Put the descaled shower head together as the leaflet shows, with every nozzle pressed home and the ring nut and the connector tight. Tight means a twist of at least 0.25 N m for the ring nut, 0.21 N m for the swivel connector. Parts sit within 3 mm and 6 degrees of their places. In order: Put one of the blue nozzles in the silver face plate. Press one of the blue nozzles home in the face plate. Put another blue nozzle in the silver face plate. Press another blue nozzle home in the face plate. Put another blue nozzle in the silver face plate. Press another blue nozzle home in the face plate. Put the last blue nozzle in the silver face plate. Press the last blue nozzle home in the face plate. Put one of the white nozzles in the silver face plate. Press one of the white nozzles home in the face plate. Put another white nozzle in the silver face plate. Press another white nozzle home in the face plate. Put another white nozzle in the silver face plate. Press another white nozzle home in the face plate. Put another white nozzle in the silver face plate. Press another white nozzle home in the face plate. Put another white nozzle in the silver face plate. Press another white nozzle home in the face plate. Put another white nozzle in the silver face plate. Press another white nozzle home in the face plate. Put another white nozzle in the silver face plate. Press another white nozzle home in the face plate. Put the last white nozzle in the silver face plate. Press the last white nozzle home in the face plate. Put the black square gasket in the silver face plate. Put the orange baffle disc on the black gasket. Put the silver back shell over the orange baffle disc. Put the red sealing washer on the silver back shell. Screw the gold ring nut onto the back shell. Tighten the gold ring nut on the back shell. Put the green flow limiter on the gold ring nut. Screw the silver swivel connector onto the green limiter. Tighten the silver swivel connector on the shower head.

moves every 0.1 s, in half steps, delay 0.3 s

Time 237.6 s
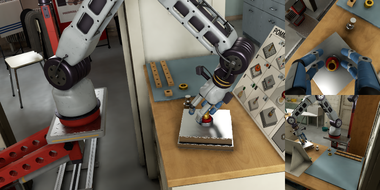C529 R534625449470589536577500564047t519468647i518531647m482532647r482468647e485510455

R493486517t500503500i500496499m500497500r500503500
R484474538499498498500t500502500r500502500
R472476571495488494500t500505499i500491498m500492499r500508499
R460490597491478491500t500502500i500498500m500498500r500502500
R454498614486470487500t500502500i500499500m500498500r500502500
R456502620484466481500t500505499i500494499m500493499r500506499
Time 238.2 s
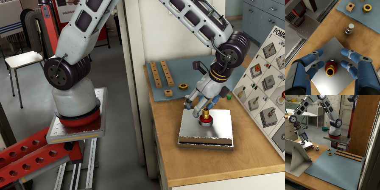C529 R532621454471589534576500565044t519469647i518529646m482530647r482469646e483507458

R465504624484462479500t500501500i500501500m500501500r500500501
R477506625486460478500i500502501r500499501
R494506627487460475500
R507504627489462474500
R517508624492464477500
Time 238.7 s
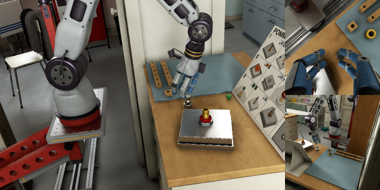C529 R521622485478597514553500585035t519474646i518525646m482525646r482474646e470496478

R522514620496468479500
R522526603498478483500
R517536581499486489500
R511544546500492496500
R506540520
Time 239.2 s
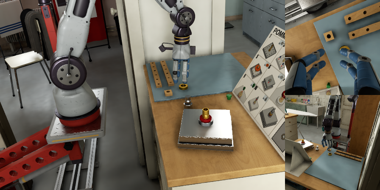C529 R525625517496600501522500597039t519473646i518527647m482528646r482473647e464494496

R502524504
R500510500
hold
R500500500
hold
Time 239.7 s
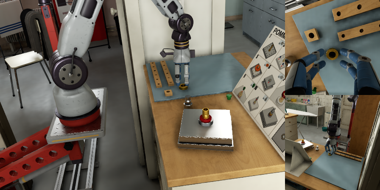C529 R527633526500600500518500598039t519473646i518527647m482528646r482473647e471498504

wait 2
R502512499
R502524499
R500528500
R500522500
R500512500
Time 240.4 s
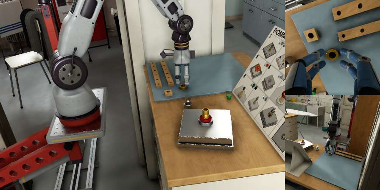C529 R527635526500600500518500598039t519473646i518527647m482528646r482473647e471499504

hold
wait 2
R500502500t500503500i500496500m500497500r500504500
Rt500504500i500495500m500496500r500506500
R500502500t500504500i500495500m500496500
Rt500504500i500495500m500496500r500506500
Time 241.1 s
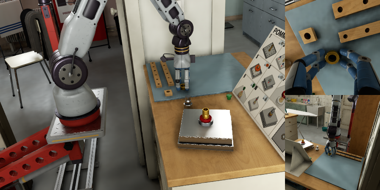C529 R527639526500600500518500598039t519473646i518527647m482528646r482473647e474501505

Rt500504500i500495500m500496500r500506500
Rt500504500i500495500m500496500r500506500
Rt500504501i500495500m500496501r500506500
Rt500504500i500500499m500496500r500501499
Rt500505500i500500499m500495500r500500499
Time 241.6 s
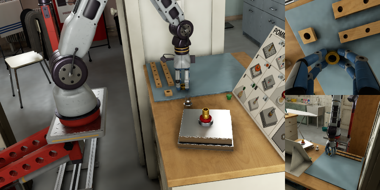C529 R527639526500600500518500598026t519479646i518520647m482523646r482480647e475501505

Rt500501500i500498500m500499500r500503499
Rt500506498i500488497m500491497r500513496
Rt500512495i500480493m500482493r500521492
Rt500516493i500475489m500476489r500525489
hold
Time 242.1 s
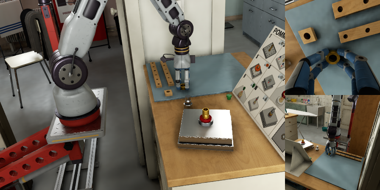C529 R527639526500600500518500598020t519483647i518520647m482519647r482482647e475501505

hold
Rt499514494i500478490m500479491
hold
hold
R500496500
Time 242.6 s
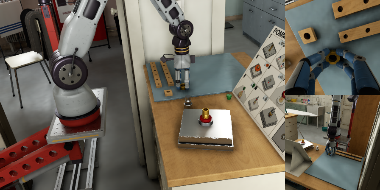C529 R527639526500600500518500598015t519485646i518516646m482517646r482484646e475501505

R501490497
R501472488
R502454474499496498500
R506446438499480498500
R511450404500464500500
R512458384501452502500
R511464379501442502500
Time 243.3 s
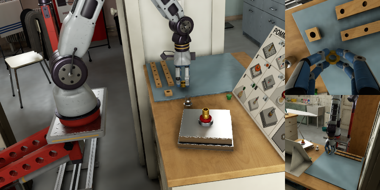C529 R527634523500600500517500599015t519485646i518516646m482517646r482484646e471498502

R512468376498436501500
R512468376498432501500
R512470376498430501500
R513470374500432500500
R513468374500438500500
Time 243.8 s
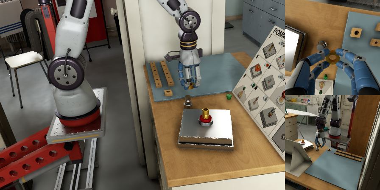C529 R530623494500600501471499596015t519485646i518516646m482517646r482484646e464493487

R513470378497446499500
R513478390497458499500
R511488404498472501500
R507506431
R504518460
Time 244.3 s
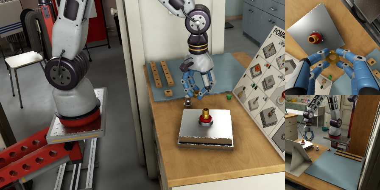C529 R534614461500600501423500564015t519485646i518516646m482517646r482484646e462492475

R502516483
hold
hold
hold
hold
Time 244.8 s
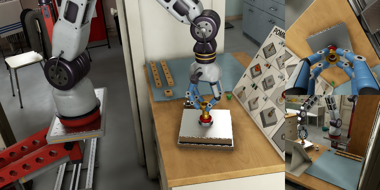C529 R536615445500600500416500554015t519485646i518516646m482517646r482484646e465495468

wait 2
R503502501500498500500
R506506503
R505508502
R503508501
R500508500i501477490m501479491r501524489
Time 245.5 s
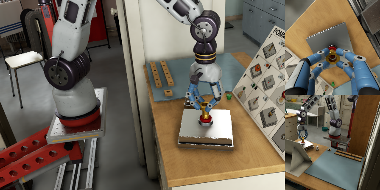C529 R536616445500600500415500553015t519485646i518516646m482517646r482484646e465495468

R500508500i501477490m501479491r501524489
Rt498514493i501477490m501479491r501523489
Ri501478490m501479492r501523490
R498500501i501477490m501479492r501523490
Ri501477490m501479491r501523490
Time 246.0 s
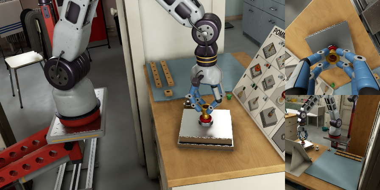C529 R537618445500600500415500553015t519485646i518516646m482517646r482484646e467496468

R500502500t499514494i501477490m501478491r501523490
R500510500i501477490m501478491r501523490
R500520500i501477490m501478491r501523490
R500522500i501477490m501478491r501523490
R500520500i501477490m501479491r501523490
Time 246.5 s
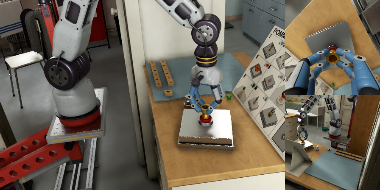C529 R536618445500600500415500553015t519485646i518516646m482517646r482485646e467496468

R500514500i501477490m501478491r501523490
R500510500i501477490m501478491r501523490
Ri501477490m501478491r501523490
Ri501477490m501478491r501523490
Ri501477490m501478491r501523490
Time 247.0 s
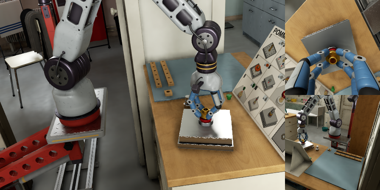C529 R536623445500600500415500553015t519485646i518516646m482517646r482485646e470497467

Ri501477490m501478491r501523490
R500502500500508500500t499513495i501479491m501480492r501521491
R500502500500546500500t499511495i501481492m501482492r501519492
R500502500500588500500t499510496i501482493m501484493r501518493
R500502500500608500500i501484493m501485494r501516493
R503502501500612500500t499509497i501484494m501486495r501516494
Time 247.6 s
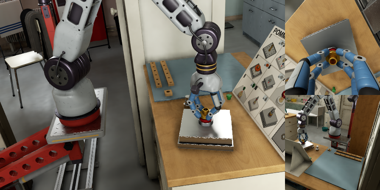C529 R536624445500600500419500558015t519485646i518517646m482517646r482485646e470497467

R503502501500614500500i501485494m501486495r501515495
R503502501497614499500t499508497i501485494m501486495r501514495
R503502501497614499500i501486495m501487496r501514495
R503502501500612500500i501486495m501487496r501514495
R502502499502612499500i501486495m501488496r501514495
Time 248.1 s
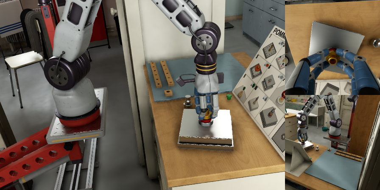C529 R536624445500600500504500600016t519485646i518517646m482518646r482484647e470497467

R502502499499612498500i501486495m501488496r501514495
R504502498499614498500i501487495m501488496r501514495
R504502498500614500500i501487495m501488496r501514495
R504502498500612500500i501487495m501488496r501514495
R502502499499612498500i501487495m501488496r501514495
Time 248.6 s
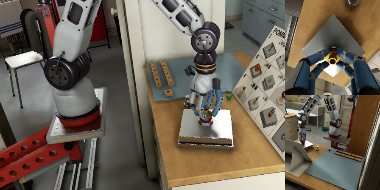C529 R536624445500600500588500547016t519484646i518516646m482517646r482484647e470497467

R502502499499614498500i501487496m501488496r501514495
R502502499499614498500i501487496m501488496r501514495
R504502498500612500500i501487496m501488496r501514495
R502502499500612500500i501487495m501488496r501514495
R502502499499614498500i501487495m501488496r501514495
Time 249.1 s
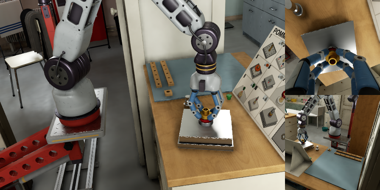C529 R536624445500600500585500447016t519484646i518516646m482517646r482484647e470497467

R502502499497614499500i501487495m501488496r501514495
R502502499500612500500i501488495m501488495r501514494
R501502497500612500500i501487495m501488495r501514494
R501502497499612498500i501487495m501488495r501514495
R502502499497612499500i501488495m501488496r501514495
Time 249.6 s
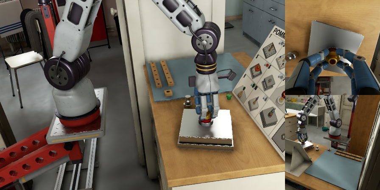C529 R536624445500600500498500400016t519484646i518516646m482517647r482484647e470497467

R502502499498612501500
R502502499500612500500
R502502499500612500500i501487495m501488495r501514495
R500502500500606500500
R500502500500566500500
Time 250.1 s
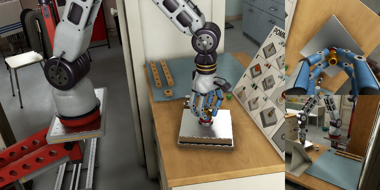C529 R536624445500600500413500451016t518485646i518517646m482518646r482484647e470497467

R500502500500524500500
hold
hold
R500500500t500506498i501490497m501490497r501510497
Rt500502499i500496499m500497499r500504499
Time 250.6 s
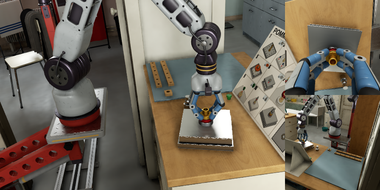C529 R536624445501600501400500510016t518485646i518517646m482518646r482484646e470497467

Rt500499500i500501500m500501500r500499500
hold
Rt500499500m500501500r500499500
R500500500500492500500t500499500i500501500
R500500500500452500500t500497500i500503500m500503500r500497500
R500500500500406500500t499492500i500507500m500507500r500492500
R500500500500384500500t499491500i500508500m500509500r500490499
R500500500500380500500t500494500i500505500m500506500r500494499
R500500500500378500500i500502500m500501500r500498500
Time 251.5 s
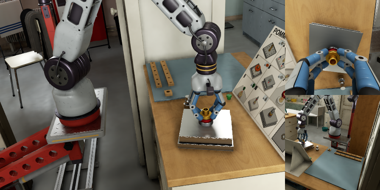C529 R536624445500600500400500495023t519482646i518520647m482521647r482481647e470497467

R500500500500378500500m500498500
R500500500500378500500
R500500500501380502500
R500500500501380502500
R500500500500378500500
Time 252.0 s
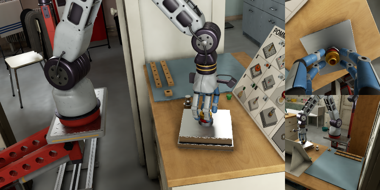C529 R536624445500600500459500409038t519473646i518527647m482528647r482473647e470497467

R500500500500378500500
R500500500500380500500
R500500500501380502500
R499500498501380502500
R502500499501378502500
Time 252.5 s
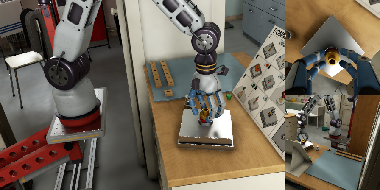C529 R536624445500600500565499424038t519473646i518527647m482526647r482473647e470497467

R500500500502378499500
R500500500502380499500
R500500500500380500500
R500500500501378502500
R500500500501378502500
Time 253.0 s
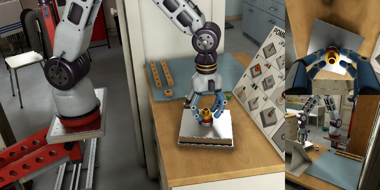C529 R537624445500600500597500525038t519473646i518527647m482526647r482473647e470497467

R500500500500380500500
R501500502500380500500
R500500500500378500500
R500500500500378500500
R500500500500380500500
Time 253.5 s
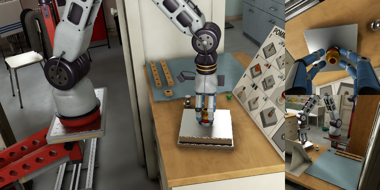C529 R537624445500600500520500598038t519473646i518527647m482526647r482473647e470497467

R500500500500388500500
R500500500500428500500
hold
R500500500500496500500
hold
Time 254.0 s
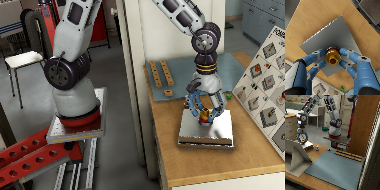C529 R537624445501600500422500562038t519473646i518527647m482526647r482473647e470497467

hold
R500502500t500501500i500498500m500498500r500502500
Rt500504500i500495500m500495500r500505500
R500502500i500495500m500495500r500505500
Rt500504500i500495500m500495500r500505500
Rt500504500i500495500m500495500r500505500
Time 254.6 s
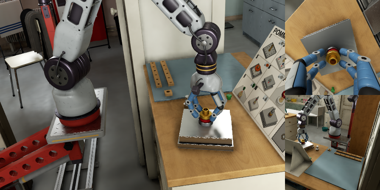C529 R537624445501600500415500553036t519474646i518526647m482525647r482474647e470497467

Rt500504500i500495500m500495500r500505500
Rt500504500i500494500m500499500r500505500
R500500500500508500500t500504501i500500499r500505500
R500500500500546500500t500504500i500500499r500500499
R500500500500588500500t500502499i500493498m500494498r500505498
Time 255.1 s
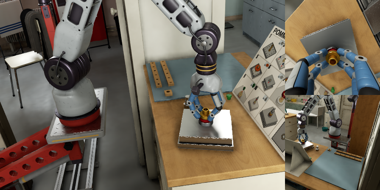C529 R536624445501600500415500553023t519481646i518520647m482519647r482482647e470497467

R500500500500608500500t500505497i500487496m500488496r500509496
R500500500500612500500t500508496i500483495m500484494r500514495
R502500499500612500500i500485495m500486495
R502500499500612500500i500486495
R502500499500612500500m500488496
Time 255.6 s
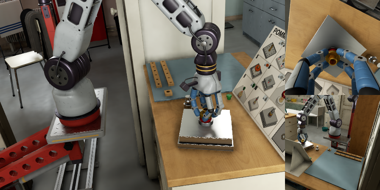C529 R536624445500600500463500593019t519483646i518518646m482518646r482484646e470497467

R502500499499612498500
R502500499497614499500
R502500499500614500500
R502500499500612500500
R502500499500612500500
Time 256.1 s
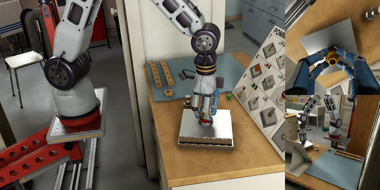C529 R536625445501600500561500579018t519483646i518517646m482517646r482484646e470497467

R502500499500612500500
R502500499499612498500
R502500499497612499500
R502500499500614500500t499509497i500488496m500490496
R502500499500614500500
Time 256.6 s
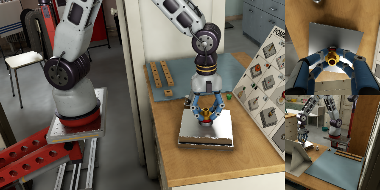C529 R536625445500600500599500487018t519483646i518516646m482516646r482484646e471498466

R502500499499612498500
R502500499499612498500
R502500499500612500500
R502500499500612500500
R503500501497612499500
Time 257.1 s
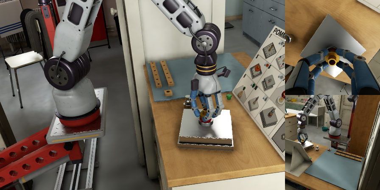C529 R536625445500600500539500408018t519483646i518516646m482516646r482483646e471498466

R502500499497614499500
R502500499500614500500
R502500499500612500500
R502500499500612500500
R502500499499612498500
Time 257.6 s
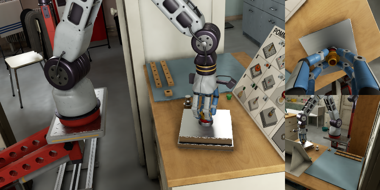C529 R536625445500600500440500420018t519483646i518517646m482517646r482484646e471498467

R502500499497606499500
R502500499498566501500
R502500499500524500500
hold
hold
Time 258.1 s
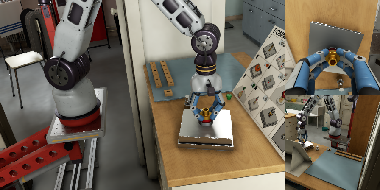C529 R536625445500600500400500506018t519483646i518517647m482517646r482484646e471498467

R502498499t500504498i500493498m500494498r500507498
Rt500500499i500499500m500499500r500501500
Rt500499500i500501500m500501500r500499500
hold
R499498498t500499500m500500499r500499499
R499498498500492500500t500499500i500500499m500500499r500499499
R500500500500454500500t500495500i500505499m500504499r500495499
R500500500500412500500t500493500i500509499m500508500r500491500
R500500500501392502500i500507500m500509500
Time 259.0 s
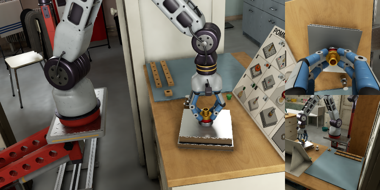C529 R537625445500600500400500510022t519482646i518520647m482520647r482482647e470498467

R500500500501388502500t500496501m500505501r500495501
R500500500500388500500i500500501m500500501
R500500500500388500500
R500500500500388500500i500499500m500498500r500501500
R500500500501388502500
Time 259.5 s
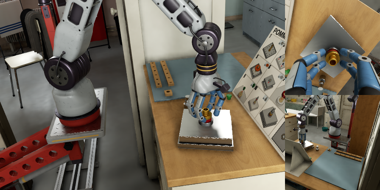C529 R537624445500600500420500440037t519475646i518527646m482528646r482473646e471498467

R500500500501388502500
R500502500501386502500
R500500500502386499500
R500500500502388499500
R500500500500388500500
